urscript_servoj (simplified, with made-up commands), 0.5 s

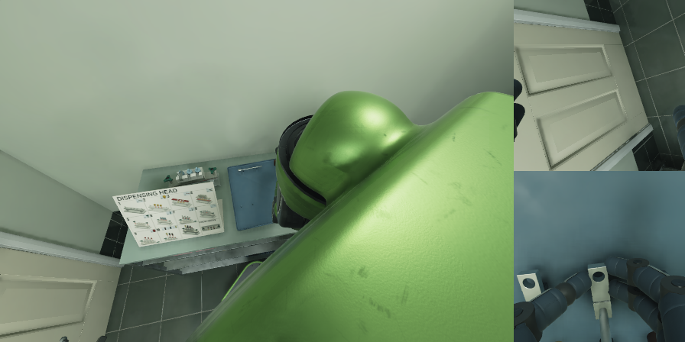R joints 58 12 76 -37 -77 -103, 286 -658 31, 3 2 -100, 64 77 4, 11, tips 0 -15 145, 12 13 146, -12 13 147. L joints 36 -13 113 2 -96 -20, 427 421 110, 68 18 -71, -68 -18 -71, 126, tips 0 75 145, 12 -74 147, -12 -74 147. Torso joints 744. Base. Head -52 55. Camera 77 -58 919, 35 -45 -82, -79 -61 0
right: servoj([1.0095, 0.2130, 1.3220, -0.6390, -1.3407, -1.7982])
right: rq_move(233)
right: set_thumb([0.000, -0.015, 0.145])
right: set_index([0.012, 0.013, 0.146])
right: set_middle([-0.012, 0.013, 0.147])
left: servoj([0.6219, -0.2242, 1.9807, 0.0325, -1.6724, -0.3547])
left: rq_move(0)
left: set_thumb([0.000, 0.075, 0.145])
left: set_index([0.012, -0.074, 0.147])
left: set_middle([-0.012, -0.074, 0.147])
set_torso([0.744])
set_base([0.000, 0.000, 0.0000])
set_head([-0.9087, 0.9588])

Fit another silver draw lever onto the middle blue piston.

right: servoj([1.0164, 0.0616, 1.6875, -0.6233, -1.3420, -1.7591])
right: rq_move(255)
right: set_thumb([0.000, -0.001, 0.139])
right: set_index([0.012, 0.003, 0.143])
right: set_middle([-0.012, 0.002, 0.142])
set_base([0.000, 0.000, -0.0001])
set_head([-0.9073, 0.9591])
